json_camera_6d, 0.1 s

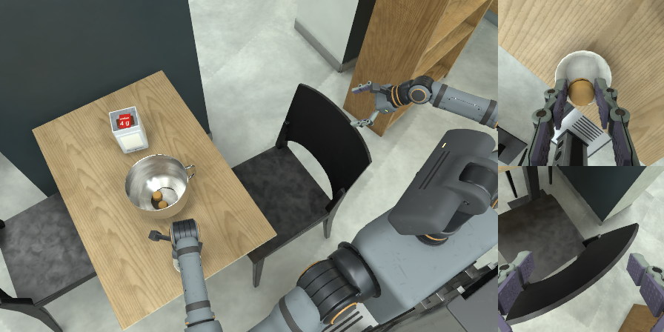R 340 -191 1340, -69 13 71, 11 -96 28, 106. L -193 272 1225, -14 45 88, 22 -85 47, 33. Camera 2050, -1 -49 -87
{"right": {"position": [0.340, -0.191, 1.340], "rotation": [-0.714, -0.266, -0.648, 0.106, -0.955, 0.276], "gripper": 0.106}, "left": {"position": [-0.193, 0.272, 1.225], "rotation": [-0.965, -0.262, -0.016, 0.224, -0.853, 0.471], "gripper": 0.033}}

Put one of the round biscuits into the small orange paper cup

{"right": {"position": [0.340, -0.191, 1.340], "rotation": [-0.713, -0.266, -0.649, 0.106, -0.955, 0.275], "gripper": 0.106}, "left": {"position": [-0.191, 0.288, 1.259], "rotation": [-0.965, -0.262, -0.017, 0.224, -0.853, 0.472], "gripper": 0.031}}
